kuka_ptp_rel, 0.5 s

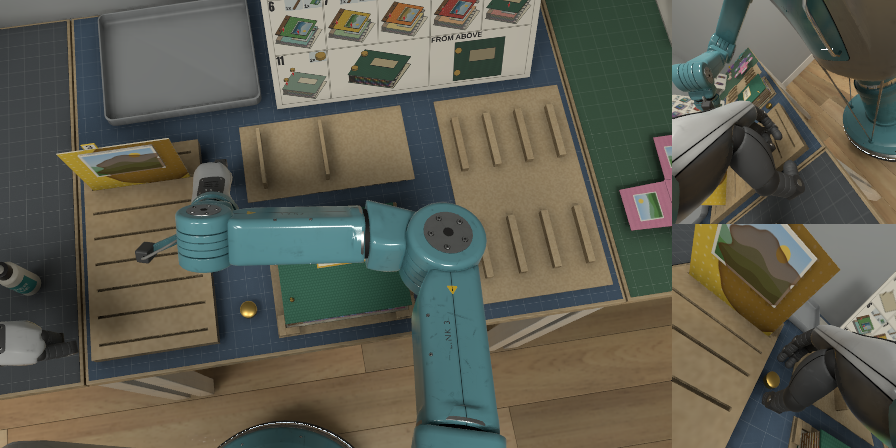R joints 85 16 -84 102 36 -93 87, 541 -14 32, 0 0 -100, 100 -8 0, 50, tips 15 15 125, 24 80 126, 6 81 126. L joints 109 82 -100 135 113 -58 -44, 345 227 94, 0 0 -100, -1 100 0, 23, tips 16 -20 106, 17 -73 107, 6 -44 74. Torso joints 206. Base. Camera 199 -143 979, 29 -4 -95, -14 -99 0

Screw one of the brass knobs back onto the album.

R: PTP_REL {A1 -0.68, A2 0.10, A3 -2.06, A4 -0.90, A5 -1.02, A6 2.06, A7 1.08}
R: GRIP(38.9)
R: SET_thumb({thumb_x 0.1, thumb_y 6.0, thumb_z -1.0})
R: SET_index({index_x 0.0, index_y -3.2, index_z -0.4})
R: SET_middle({middle_x 0.0, middle_y -3.2, middle_z -1.0})
L: PTP_REL {A1 -0.08, A2 -0.02, A3 -0.06, A4 -0.03, A5 -0.06, A6 0.07, A7 -0.04}
L: GRIP(23.2)
